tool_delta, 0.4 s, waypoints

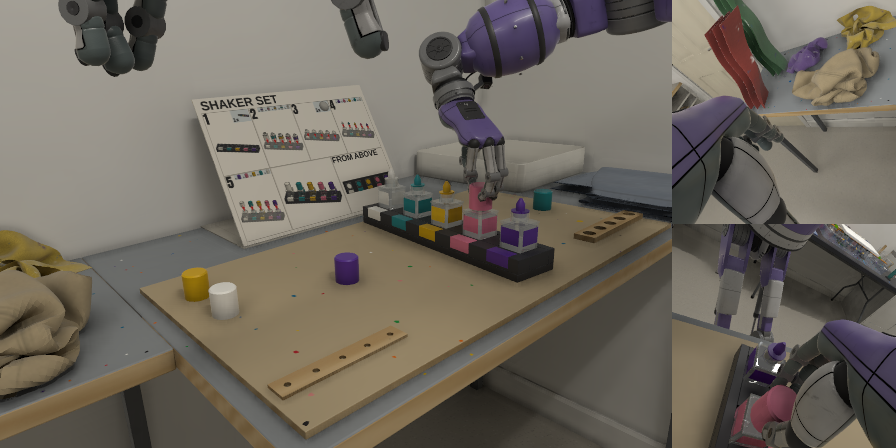R 217 200 788, 1 100 1, 28 0 -96, 28, tips 15 24 124, 24 67 125, 6 67 125, -10 43 55. L -43 -13 257, 0 100 0, 98 0 -20, 96, tips 15 12 123, 21 -106 124, 4 -106 125, -13 -107 122. Base. Camera 318, -2 30 95, 100 5 0

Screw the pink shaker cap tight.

R501499500500499602485t502512498i499494499m500495499r500500500 L500500500 B500500500
